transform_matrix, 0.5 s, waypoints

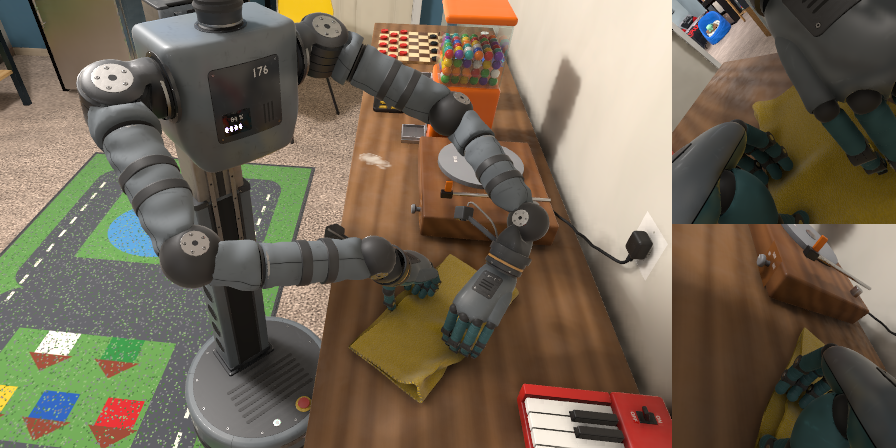R 384 144 18, 0 6 -100, -15 99 6, 42, tips 15 15 124, 21 72 125, 4 73 125, -13 71 122, -27 77 110. L 510 160 19, 1 -4 -100, -15 99 -4, 41, tips 16 -15 124, 21 -72 125, 4 -70 126, -13 -71 121, -27 -77 110. Camera 773 -328 697, -60 48 -65, 62 78 1
right matrix: -0.989 -0.150 -0.005 0.384 -0.150 0.987 0.061 0.144 -0.005 0.061 -0.998 0.018; gripper: 0.042; thumb: 0.015 0.015 0.124; index: 0.021 0.072 0.125; middle: 0.004 0.073 0.125; ring: -0.013 0.071 0.122; little: -0.027 0.077 0.110
left matrix: -0.989 -0.145 0.008 0.510 -0.145 0.989 -0.041 0.160 -0.002 -0.042 -0.999 0.019; gripper: 0.041; thumb: 0.016 -0.015 0.124; index: 0.021 -0.072 0.125; middle: 0.004 -0.070 0.126; ring: -0.013 -0.071 0.121; little: -0.027 -0.077 0.110

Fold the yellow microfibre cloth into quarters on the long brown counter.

right matrix: -0.989 -0.151 -0.009 0.383 -0.151 0.986 0.067 0.144 -0.002 0.067 -0.998 0.014; gripper: 0.028; thumb: 0.015 0.022 0.124; index: 0.021 0.065 0.125; middle: 0.004 0.065 0.125; ring: -0.013 0.060 0.122; little: -0.027 0.071 0.110
left matrix: -0.990 -0.144 0.007 0.510 -0.144 0.989 -0.044 0.161 0.000 -0.044 -0.999 0.016; gripper: 0.024; thumb: 0.015 -0.023 0.124; index: 0.021 -0.062 0.126; middle: 0.004 -0.060 0.125; ring: -0.013 -0.063 0.121; little: -0.027 -0.071 0.110
